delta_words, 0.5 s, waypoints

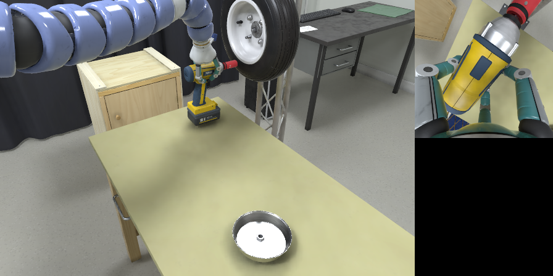R -21 503 1119, 4 95 32, 55 24 -80, 42, tips 0 -47 145, 17 16 145, -12 12 144. Camera 716, -1 57 82, 100 2 0

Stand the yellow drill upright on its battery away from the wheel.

R up 12 tipaway 1 close 15t500532491i478475481m520475480
